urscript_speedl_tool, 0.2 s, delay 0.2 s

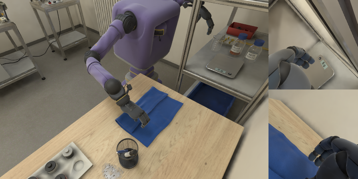R 8 598 399, 18 97 -16, 71 -24 -66, 37, tips 17 14 106, 26 67 106, 7 67 106. L 365 378 860, 0 100 0, -75 0 67, 83, tips 17 11 104, 26 -92 107, 7 -92 107. Camera 1553, -2 70 71, 100 3 0

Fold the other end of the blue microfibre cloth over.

speedl(in_tool([-0.001, 0.001, -0.002, 0.00, 0.00, 0.00]), a=5) # right
rq_move(140) # right
set_thumb([0.000, 0.000, 0.000]) # right
set_index([0.000, 0.000, 0.000]) # right
set_middle([0.000, 0.000, 0.000]) # right
speedl(in_tool([0.000, 0.000, 0.000, 0.00, 0.00, 0.00]), a=5) # left
rq_move(0) # left
set_thumb([0.000, 0.000, 0.000]) # left
set_index([0.000, 0.000, 0.000]) # left
set_middle([0.000, 0.000, 0.000]) # left
